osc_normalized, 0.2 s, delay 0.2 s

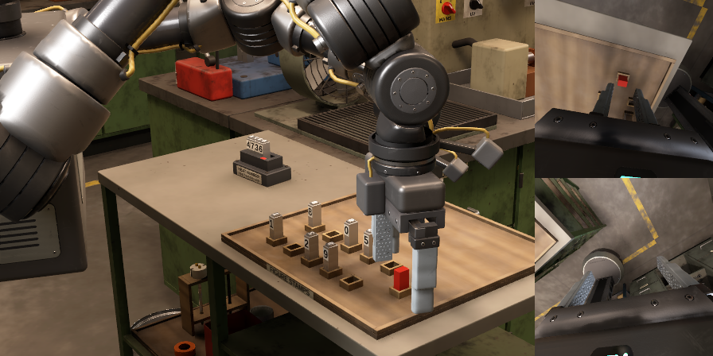R 461 -390 1089, 0 0 -100, 0 -100 0, 110. L 596 -38 954, 0 0 -100, -92 -38 0, 35. Camera 173 -1159 1510, 18 92 -35, 98 -20 -4

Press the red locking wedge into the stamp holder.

[0.000, 0.000, 0.000, 0.000, 0.000, 0.000, -1.00, 0.001, 0.007, -0.018, 0.000, 0.000, 0.000, 0.36]
